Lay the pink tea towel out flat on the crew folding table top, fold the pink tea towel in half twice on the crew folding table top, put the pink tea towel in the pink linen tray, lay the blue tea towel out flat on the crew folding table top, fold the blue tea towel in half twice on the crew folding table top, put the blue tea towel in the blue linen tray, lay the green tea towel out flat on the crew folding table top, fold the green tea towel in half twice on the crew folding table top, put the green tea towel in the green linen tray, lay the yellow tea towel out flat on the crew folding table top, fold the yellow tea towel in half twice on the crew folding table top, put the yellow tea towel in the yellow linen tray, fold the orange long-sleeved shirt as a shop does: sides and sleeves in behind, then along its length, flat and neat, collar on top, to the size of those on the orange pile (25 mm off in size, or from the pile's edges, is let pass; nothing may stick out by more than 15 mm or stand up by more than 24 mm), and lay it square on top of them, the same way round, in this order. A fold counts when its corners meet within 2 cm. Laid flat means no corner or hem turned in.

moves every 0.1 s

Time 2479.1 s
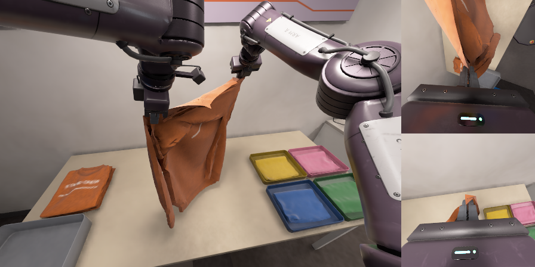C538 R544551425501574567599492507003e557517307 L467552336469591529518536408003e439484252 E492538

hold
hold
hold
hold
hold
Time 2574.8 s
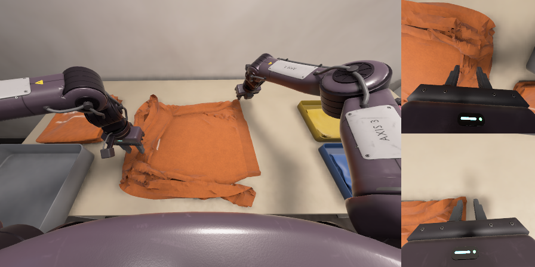C555 R557635410500590544599493515026e573546311 L438620315500600500400500502040e378532275 E500555

R504482491499504502500 L506498469500497500500
R508481488498508503500 L504499477
R511481485496512504500 L502501485499499500500
R512481481495515505500 L500502490
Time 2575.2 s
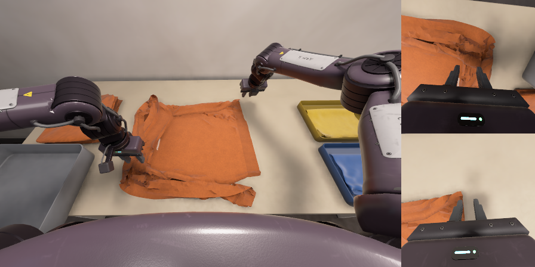C555 R561627405501591540600498501026e579540309 L440619306500600500400500499040e376533273 E500555

R512480479495516506500 L499503492500500500505
R513479479495516506500 L499502492
R514479479495516506500 L500502491500500499503
R514479479495516506500 L499502492
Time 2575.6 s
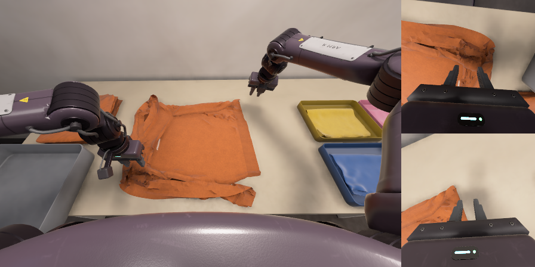C555 R567618396501594534597507476026e587535305 L441620303501600500400501499045e375533271 E500555

R514479479495516506500 L499502492500500500500
R513480479496515505500 L499502492
R512482481496514505500 L499502493
R508487486497510504500 L499501495
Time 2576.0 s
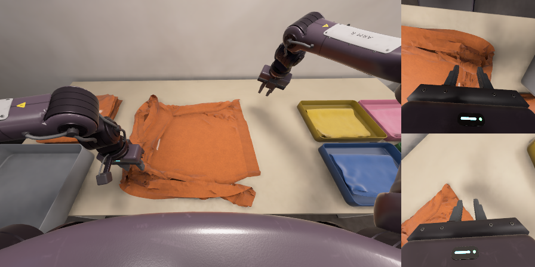C555 R573609388500596528589513455026e594532300 L441620300500600500400500500043e374534270 E500555

R504492492498506502500 L498501497
R502498496
R499500498 L498502499500500500504
hold
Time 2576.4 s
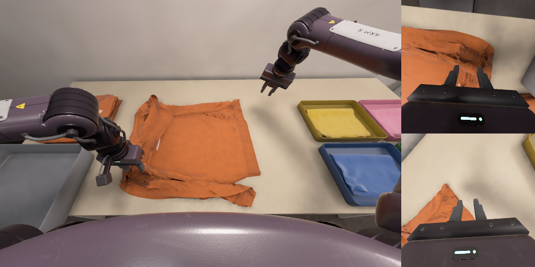C555 R574608386500596527587513452026e595531299 L441620300500600500400500499043e374534270 E500555

hold
R499500499500500500500 L498501499500500500497
hold
hold
L499503503
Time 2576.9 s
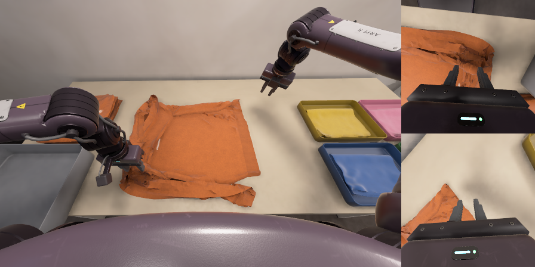C555 R574608387500596526587513452026e595531299 L441620300500600500400500499044e374534270 E500555

L499507507
L499513513
L499518518500500500496
R499500499 L498520522
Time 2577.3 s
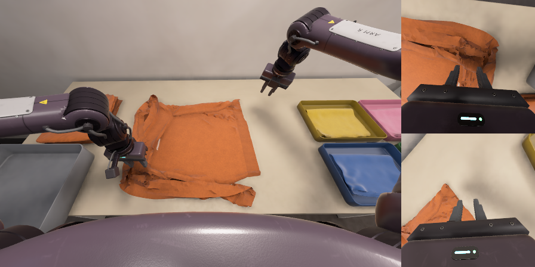C555 R574608387500596526587513452026e595531299 L441626307500600500400500499040e376535275 E500555

L498521524e516497524
L498521525
L498520524501500499497
L498519521
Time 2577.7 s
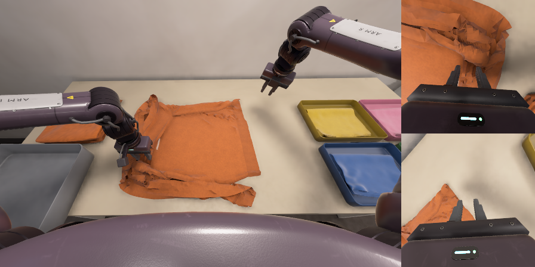C555 R574607386500596526587513452026e595531298 L441635317500600500400500499037e380536282 E500555

L498518517
L499516510
L499513504
L499511500
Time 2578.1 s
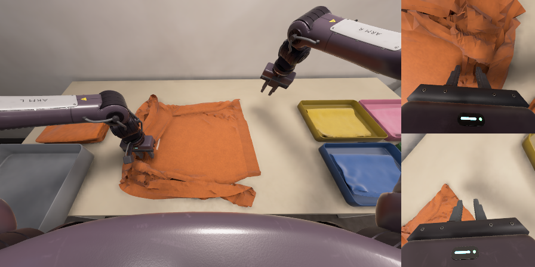C555 R574607386500596526587513452026e595531298 L441640322500600500400500499037e383538286 E500555

L499510499500500500500
L499508499e506506508
L498505499e504507506
hold
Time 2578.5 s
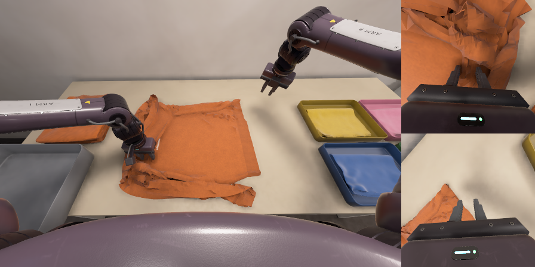C555 R574608386500596526587513452026e595531298 L441644321500600500400500499037e383541286 E500555

hold
L499502499
hold
L499501499500500500495
hold
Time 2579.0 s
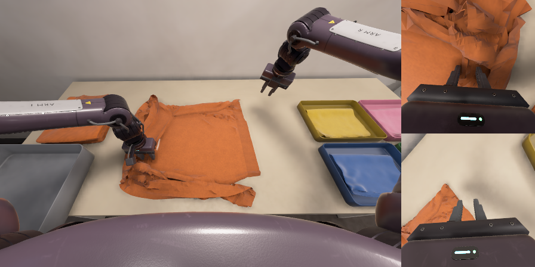C555 R574608386500596526587513452026e595531298 L441644322500600500400500499037e383542286 E500555

hold
hold
L499501499500500500494
L498501499
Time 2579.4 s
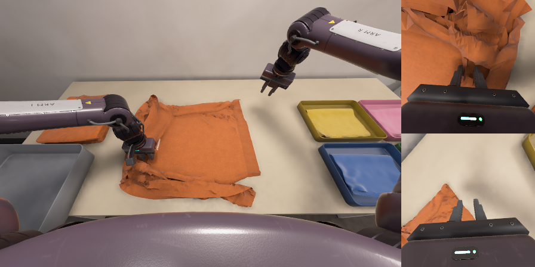C555 R574608386500596526587513452026e595531299 L441644321500600500400500499026e383542286 E500555

L497501499500500500494
hold
L498501499500500499495
L497501499
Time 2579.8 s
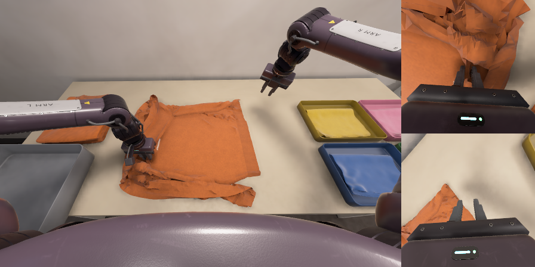C555 R574608386500596526587513452026e595531298 L440644321500600500400500499015e383542286 E500555

L497501499500500500495
L497501499
L497501499501500500497
hold
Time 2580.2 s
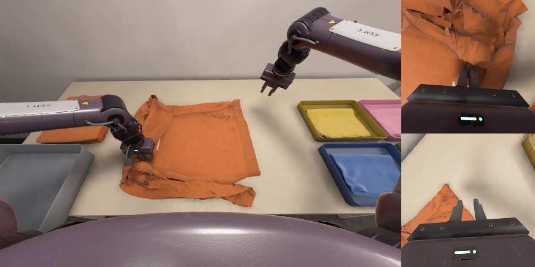C555 R574608386500596526587513452026e595531298 L439644321500600500400500499005e382542285 E500555

L498501499500500500495
L498500500
L498500500
L497501499
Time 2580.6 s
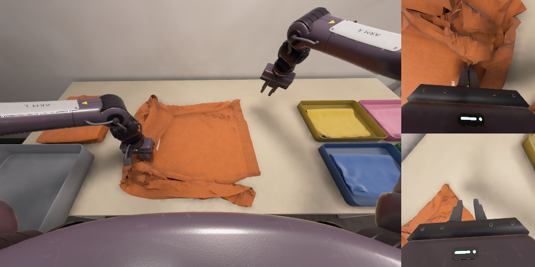C555 R574608386500596526587513452026e595531298 L439644321500600500400500499003e382542285 E500555

hold
hold
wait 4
L499497500
L501491500
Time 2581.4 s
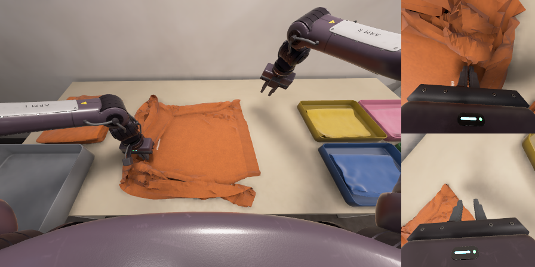C555 R574608386500596526587513452026e595531299 L439644321500600500400500499003e382542284 E500555

L503481501
L504472502
L505467503
L506466504e509480506
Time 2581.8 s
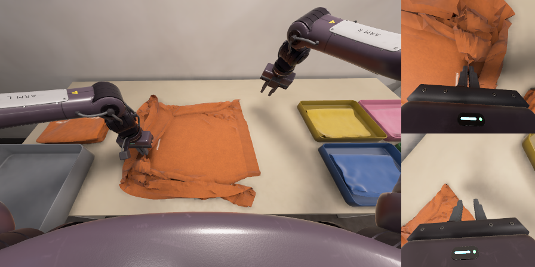C555 R574608386500596526587513452026e595531299 L441632322500600500400500499003e381538283 E500555

L507466509502500500500e514473508
L507468513503500500500e515473509
L508469515503500500500e517474510
L509470516504500500500e519472509
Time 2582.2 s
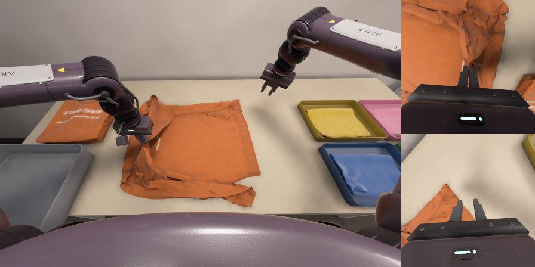C555 R574608387500596526587513452026e595531299 L444619327500600503400500499003e384528284 E500555

L509469518504500500500e519474508
L508469519504500500500e519478508
L508471519504500500500e521475507
L508471520505500500500e522473507
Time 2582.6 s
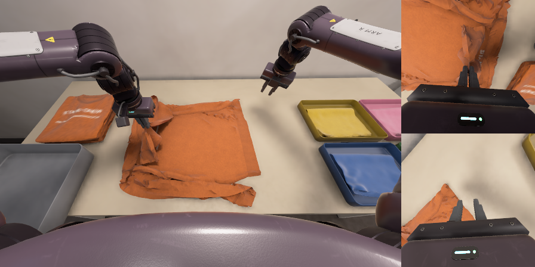C555 R574607386500596526587513452026e595530298 L449603336500600510400500499003e390518284 E500555

L509471521505500500500e522478508
L509473523506499500500e521483509
L508476526506498499500e522486510
L507477529506497499500
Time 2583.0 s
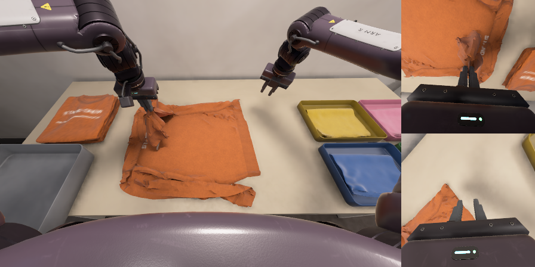C555 R574608386500596526587513452026e595531299 L453591347500598518400501498003e395512286 E500555

L507478530506497499500
L508478529507497499500
L507479528507497500500
L505480526506497500500
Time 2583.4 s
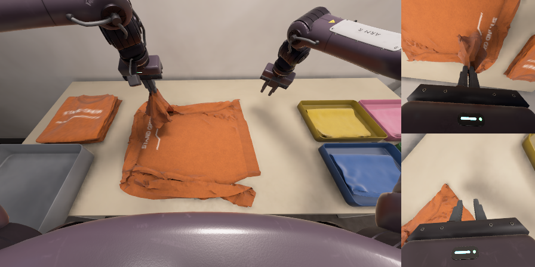C555 R574608386500596526587513452026e595531298 L457582359500597526400502494003e402508289 E500555

L503485519504498499500
L501492510503499499500
L499497503
L498499500
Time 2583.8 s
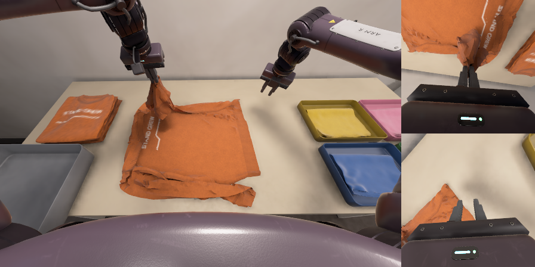C555 R574608386500596526587513452026e595531298 L458577366500595531400503491003e405507290 E500555

hold
hold
hold
hold
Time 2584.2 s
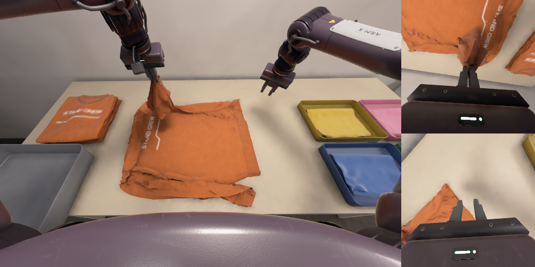C555 R574608386500596526587513452026e595531298 L458576366500595531400503491003e405507290 E500555

hold
hold
hold
hold
hold
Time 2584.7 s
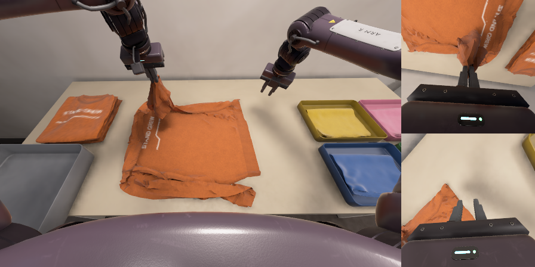C555 R574608386500596526587513452026e595531298 L458577366500595531400503491003e405507290 E500555

hold
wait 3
L497501503
L495501508501500500500
L491503516503500500500
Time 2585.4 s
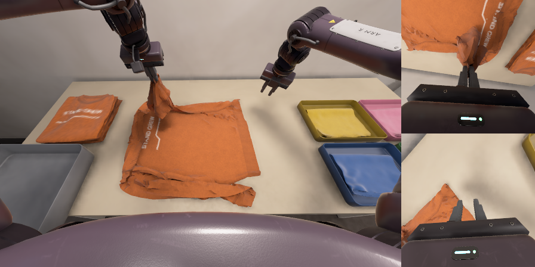C555 R574608386500596526587513452026e595531298 L457577369500595532400503491003e405508290 E500555

L488504524505500500500
L486504529505500500500e515501510
L485503532505500500500e517501510
L485503533506500500500
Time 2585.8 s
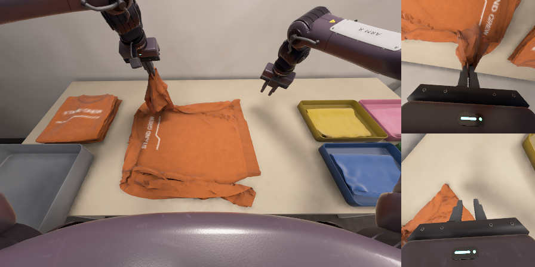C555 R574608386500596526587513452026e595530298 L451578383500592538400504492003e407509293 E500555

L485504533506500500500
L485506533507499500500
L486510532507498499500
L486511532508498499500
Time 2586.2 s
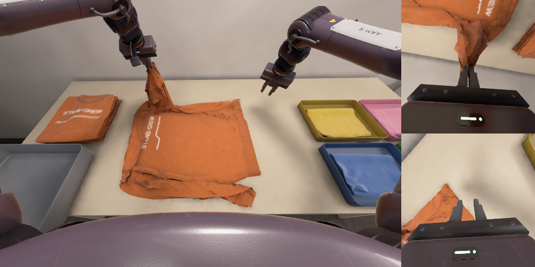C555 R574607386500596526587513452026e595530298 L445581398500588547401505490003e409513297 E500555

L487511531508498499500
L488511530508498499500
L490510527507498499500
L492508519506499499500
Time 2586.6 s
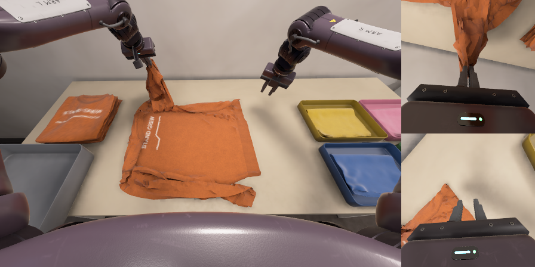C555 R574607386500596526587513452026e595530298 L441585411500583556401507488003e412519301 E500555

L495505511
L496502505
hold
hold
hold
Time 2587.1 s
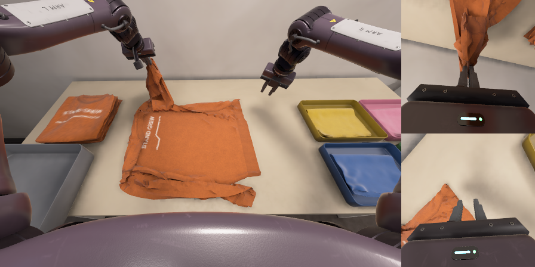C555 R574607386500596526587513452026e595530298 L440586413500582557401508489003e412521302 E500555

L499500498
hold
L499500498
L499500497
hold
